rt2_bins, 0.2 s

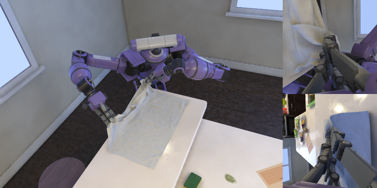R 568 -447 166, 74 35 -57, -52 -24 -82, 0. L 331 -157 167, -48 -67 -57, -33 -47 82, 0. Camera 1471 -482 1111, -73 18 -66, 32 94 -10

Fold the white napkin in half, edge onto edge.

0 136 135 124 126 134 123 251 132 134 122 131 125 135 255
